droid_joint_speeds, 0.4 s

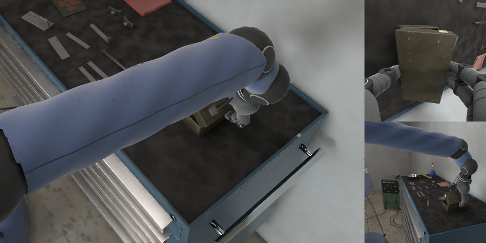R joints -28 116 15 85 -49 52 30, 750 -642 92, 21 54 -81, 0 83 55, 78, tips 0 -55 176, 15 47 178, -15 46 178. Torso joints 555. Camera 254 -1016 826, 42 41 -81, 75 -66 5

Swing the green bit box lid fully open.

[-0.09, -0.09, 0.06, -0.14, 0.07, 0.27, 0.00, 0.58, 0.000, 0.000, 0.000, 0.000, 0.000, 0.000, 0.000, 0.000, 0.000, 0.000]
